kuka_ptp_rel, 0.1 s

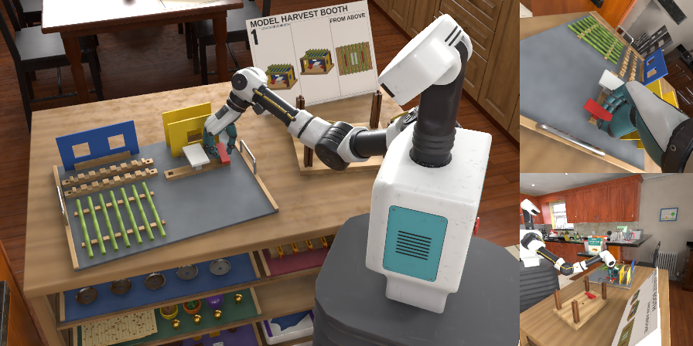R joints 44 27 68 52 -90 -48, 587 -362 51, -2 3 -100, 71 70 1, 19, tips 16 28 124, 21 62 125, 4 61 125, -12 59 122, -28 58 110. Torso joints 355. Base. Camera -46 818 1076, 31 -70 -64, -92 -39 -2

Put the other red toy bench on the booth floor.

PTP_REL {A1 0.03, A2 0.10, A3 0.38, A4 0.09, A5 -0.28, A6 0.29}
GRIP(3.7)
